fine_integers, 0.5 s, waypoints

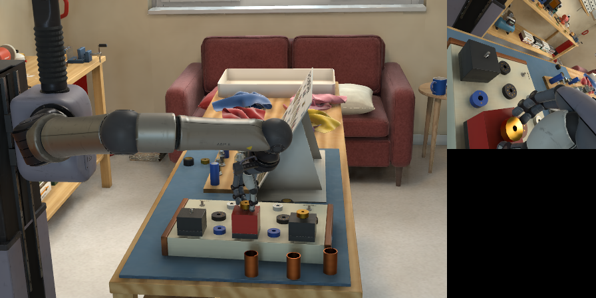R 519 -164 125, 0 0 -100, -57 82 0, 33, tips 12 17 104, 20 62 105, 5 63 105, -9 34 55. Base. Camera 664 -1568 718, -13 94 -31, 99 13 -3
51890,-16381,12528,9383,-29958,-42,3330,1238,1657,10436,2016,6239,10513,506,6256,10480,-872,3363,5540,0,0,0

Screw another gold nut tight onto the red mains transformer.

51874,-16511,12596,4982,-31062,-4,1780,1294,2553,10393,2017,5508,10514,506,5547,10484,-874,3363,5550,-1,-63,-1
